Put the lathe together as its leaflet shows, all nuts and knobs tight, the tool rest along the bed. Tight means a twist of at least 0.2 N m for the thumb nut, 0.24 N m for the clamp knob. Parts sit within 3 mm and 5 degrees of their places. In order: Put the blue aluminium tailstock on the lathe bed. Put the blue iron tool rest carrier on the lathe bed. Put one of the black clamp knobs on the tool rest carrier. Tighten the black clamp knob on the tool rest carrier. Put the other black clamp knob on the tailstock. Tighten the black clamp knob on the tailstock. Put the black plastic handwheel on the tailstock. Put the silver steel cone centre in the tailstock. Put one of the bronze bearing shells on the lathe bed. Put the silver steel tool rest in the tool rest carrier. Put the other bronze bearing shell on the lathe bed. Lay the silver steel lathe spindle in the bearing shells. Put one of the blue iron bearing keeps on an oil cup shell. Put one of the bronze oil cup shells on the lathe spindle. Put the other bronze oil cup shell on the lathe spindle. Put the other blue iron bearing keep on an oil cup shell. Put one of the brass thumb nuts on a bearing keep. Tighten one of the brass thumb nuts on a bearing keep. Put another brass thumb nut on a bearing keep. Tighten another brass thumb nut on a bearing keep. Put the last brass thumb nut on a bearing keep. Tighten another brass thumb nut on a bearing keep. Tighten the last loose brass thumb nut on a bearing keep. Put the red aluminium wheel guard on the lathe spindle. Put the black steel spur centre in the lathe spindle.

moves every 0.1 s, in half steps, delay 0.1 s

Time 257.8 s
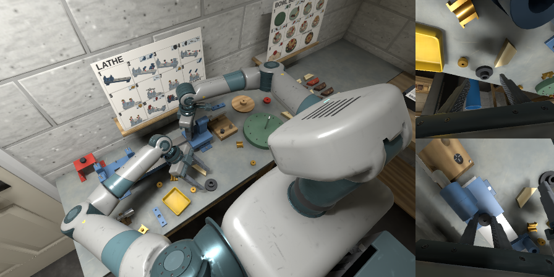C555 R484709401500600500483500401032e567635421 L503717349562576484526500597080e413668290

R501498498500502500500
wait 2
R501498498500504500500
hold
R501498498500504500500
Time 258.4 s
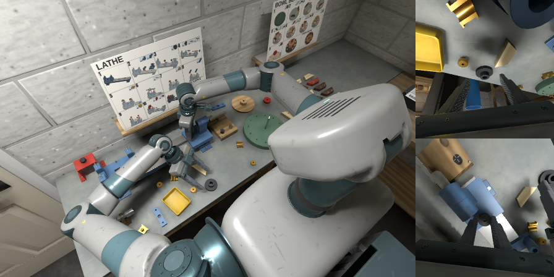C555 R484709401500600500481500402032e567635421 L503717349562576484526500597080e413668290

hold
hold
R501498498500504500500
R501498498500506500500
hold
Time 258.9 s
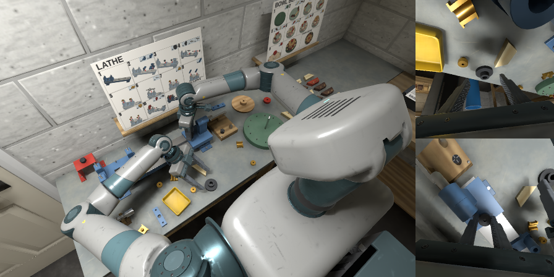C555 R484709401500600500480500402032e567635421 L503717349562576484526500597080e413668290

hold
hold
R501498498500504500500
R501498498500506500500
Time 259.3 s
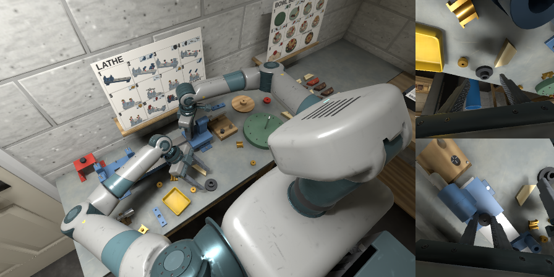C555 R484709401500600500478500402032e566635420 L503717349562576484526500597080e413668290

hold
hold
hold
R501498498500500500515
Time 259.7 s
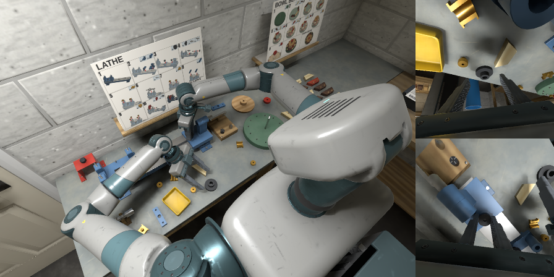C555 R484709401500600500476500403031e566635420 L503717349562576484526500597080e413668290

R501498498500500500509
hold
hold
R504498498500496500500
R504498498500472500500
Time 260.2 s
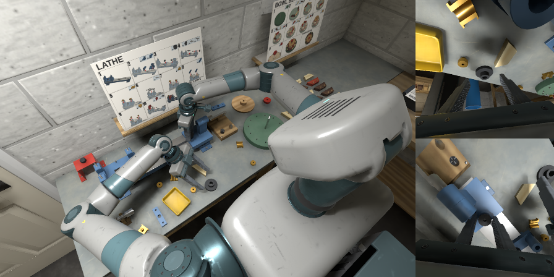C555 R484709401500600500476500403040e566635420 L503717349562576484526500597080e413668290

R504498498502446501500
R501496498500426503500
R501498498499422502500
R503498497500442500500
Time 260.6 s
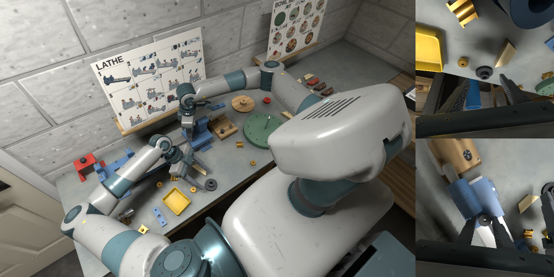C555 R484709401500600500505500400040e567634421 L503717349562576484526500597080e413668290

R504500498
hold
hold
hold
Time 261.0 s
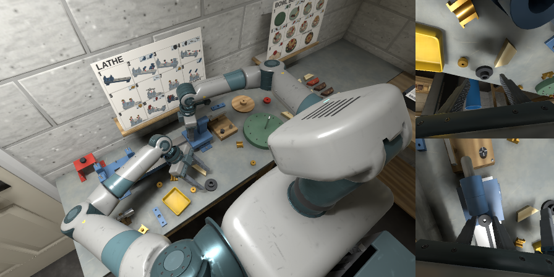C555 R484709401500600500524500403040e567633421 L503717349562576484526500597080e413668290

R501498498500500500460
hold
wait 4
R503498497500504500500
R503498497500506500500
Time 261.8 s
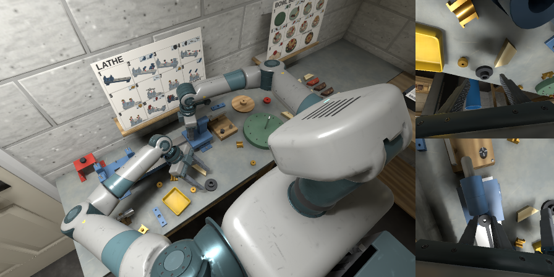C555 R484709401500600500524500403032e567633421 L503717349562576484526500597080e413668290

R503498497500508500500
R501498498500510500500
R501498498500510500500
hold
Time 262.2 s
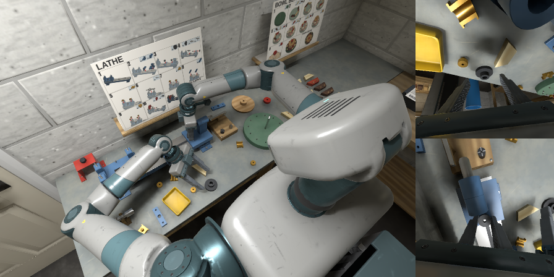C555 R484709401500600500521500402032e567633421 L503717349562576484526500597080e413668290

R501498498500506500500
R503498497500506500500
hold
R503498497500506500500
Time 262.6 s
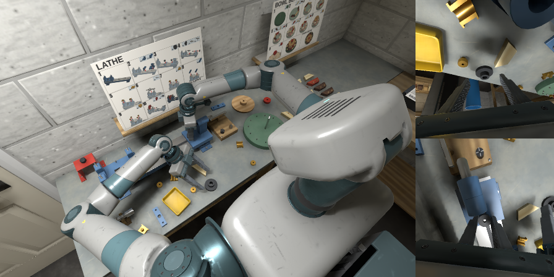C555 R484709401500600500518500402032e567633421 L503717349562576484526500597080e413668290

hold
R503498497500506500500
hold
R503498497500506500500
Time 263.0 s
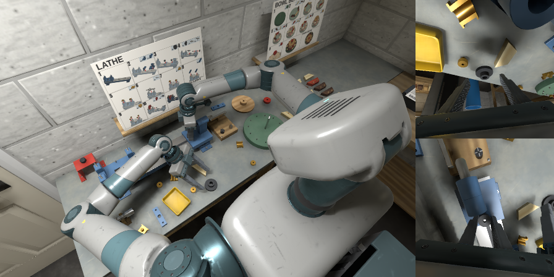C555 R484709401500600500517500401032e567633421 L503717349562576484526500597080e413668290

hold
R501498498500500500500
hold
hold
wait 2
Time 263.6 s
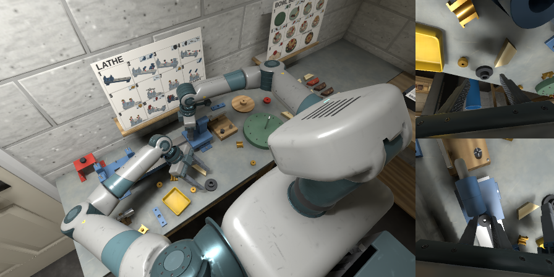C555 R484709401500600500516500401032e567633421 L503717349562576484526500597080e413668290

R501498498500500500515
R501498498500500500510
hold
hold
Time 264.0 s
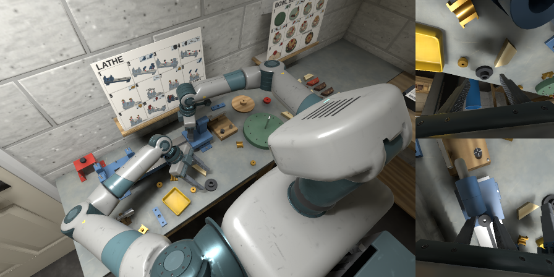C555 R484709401500600500516500401042e567633421 L503717349562576484526500597080e413668290

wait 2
R503476497500496500500
R503450497500490500500
R503414497500484500500
R506388500500480500500
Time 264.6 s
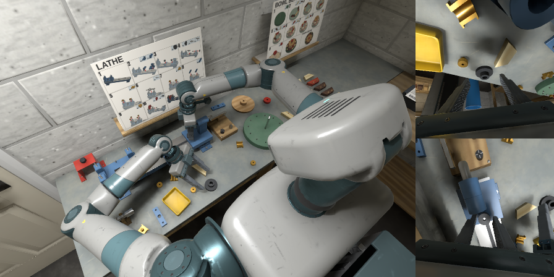C555 R484705401500600500519500402042e567632421 L503717349562576484526500597080e413668290

R511372502500476500500
R521372510500474500506
R535398517500466500500
R549432526500460500511
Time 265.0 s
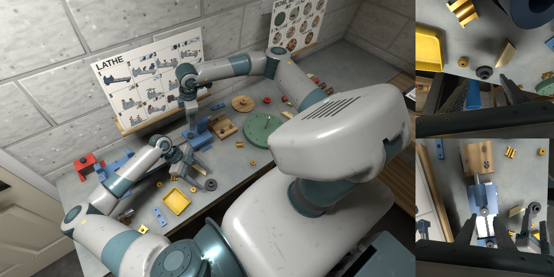C555 R486685402500600500532500405048e568621423 L503717349562576484526500597080e413668290

R564462533500454500500
R575480541500452500506
R584490543498452499500
R587494543500452497507
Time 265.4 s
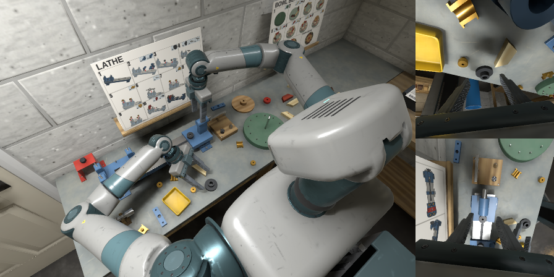C555 R496678408499600500555501417061e578616425 L503717349562576484526500597080e413668290

R587496543501452498500
R584494543501452498506
R583496545503452500500
R580498545503452500506
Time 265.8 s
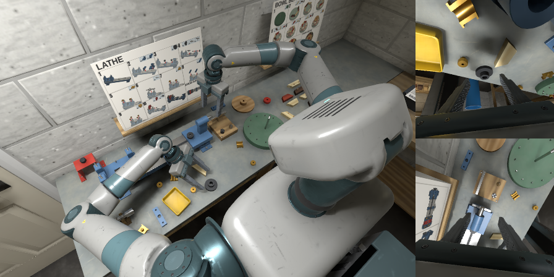C555 R510678416500600501576501435074e593616427 L503717349562576484526500597080e413668290

R576502547506452500500
R572504546508452499506e572494493
R569506546511454499500
R569506546511454499506
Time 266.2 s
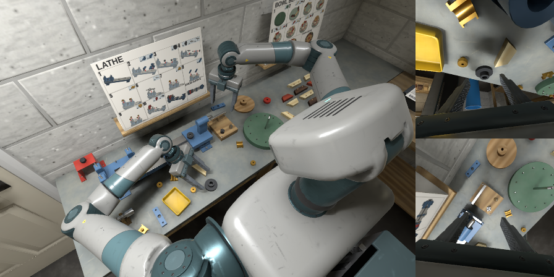C555 R523678423499600504591503459086e607615426 L503717349562576484526500597080e413668290

R569506546510454501500
R567504545510452501506
R566504546510452501500
R566504546511452499506
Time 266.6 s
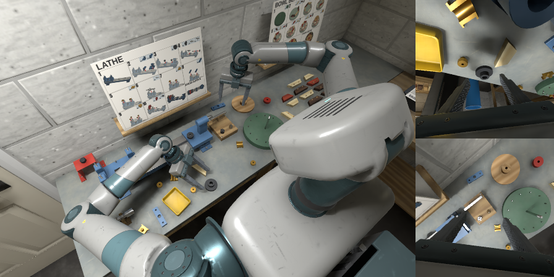C555 R534679431496600509599505484098e620615424 L503717349562576484526500597080e414668290

R564506545511454499500
R566504543510454501506
R567504545510454501500
R567504545510454501504
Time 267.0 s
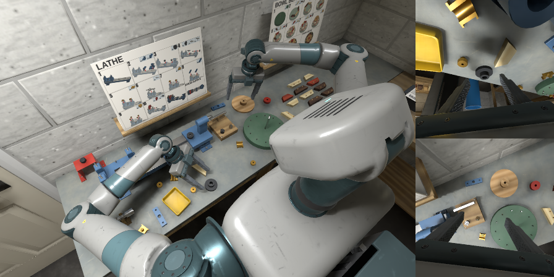C555 R545681439493599513599505512110e632615420 L503717349562576484526500597080e414668290

R563504543510456501500
R557504538510460501500
R543502529507470501500
R531502519506478500500
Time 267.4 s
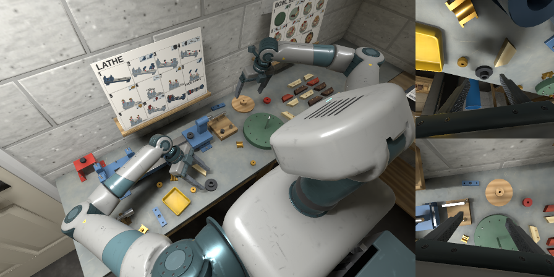C555 R555682447489598516593505536114e644616415 L503717349562576484526500597080e414668290

R516500509
R507498504503494500505
hold
R500496497500500500497
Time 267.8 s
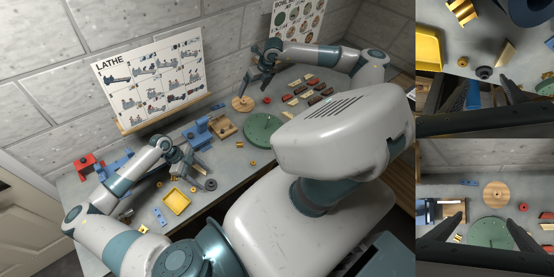C555 R558682449488598517590504543119e648616413 L503717349562576484526500597080e414668290

hold
hold
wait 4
R497498495
hold
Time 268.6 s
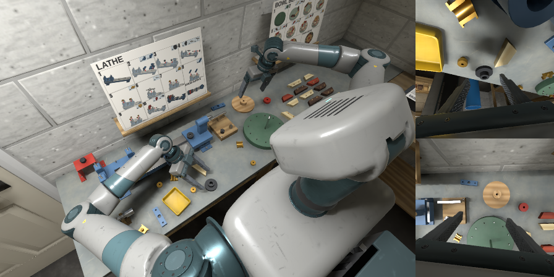C555 R558682449488598517590504543116e648616413 L503717349562577484526500597080e414668290

hold
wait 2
L501500496500500500503
L504504495
L507508495500500500496
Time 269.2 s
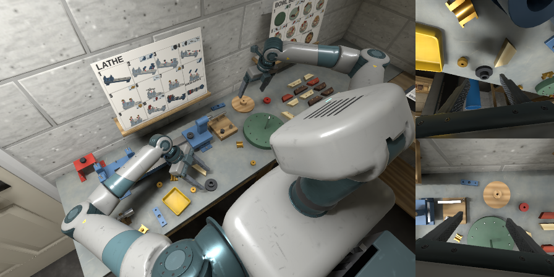C555 R558682449488598517590504543116e647616413 L503717349562577484526500597081e414668290

L510510495
L510510495
L510510495
L508510494
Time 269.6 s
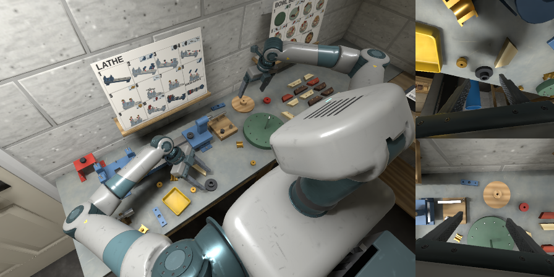C555 R558682449488598517590504543116e647616413 L504719349562577484526500597077e414669290

L508510494
L509510492
L511510493500500500503
L510510495
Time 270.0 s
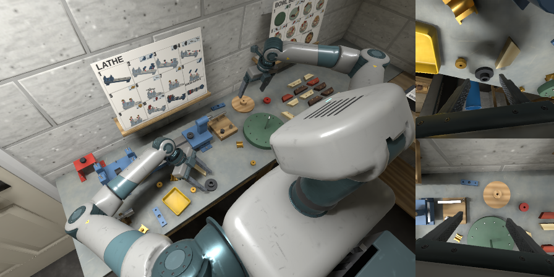C555 R558682449488598517590504543116e647616413 L506721348562576483526500597077e415671290

L511510496500500500496
L510510495
L510510495
L510508495
